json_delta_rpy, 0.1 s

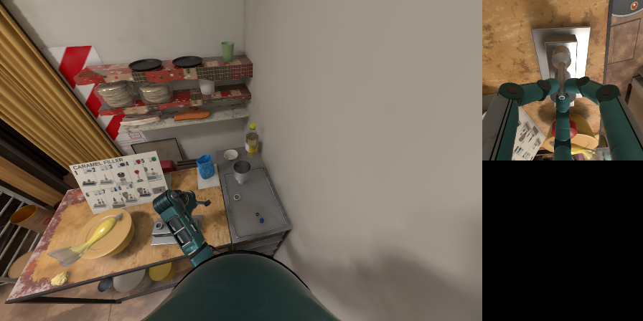R 414 248 1021, -2 17 -98, -89 45 10, 9, tips 0 -14 151, 10 6 152, -11 6 151. Base. Head 0 48. Camera 109 0 1733, 67 0 -74, 0 -100 0

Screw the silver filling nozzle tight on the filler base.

{"arm": {"position": {"x": 0.4, "y": -0.3, "z": 0.0}, "rotation": {"roll": -0.1, "pitch": -1.8, "yaw": 11.6}, "grip": 0.08, "thumb": {"thumb_x": 0.0, "thumb_y": -3.0, "thumb_z": 1.3}, "index": {"index_x": 1.6, "index_y": 0.5, "index_z": 0.5}, "middle": {"middle_x": 0.0, "middle_y": 0.4, "middle_z": 2.0}}}
